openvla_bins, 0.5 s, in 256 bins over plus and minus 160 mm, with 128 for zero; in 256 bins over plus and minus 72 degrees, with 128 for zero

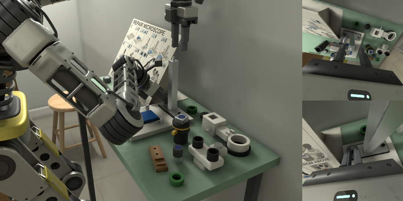R 52 -4 996, 65 49 58, 44 38 -81, 9. L 90 -176 877, 1 90 44, 48 39 -79, 40. Base. Camera 484, -1 -90 -44

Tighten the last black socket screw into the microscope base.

128 128 128 128 149 138 0 128 128 128 128 128 128 92 128 128 128
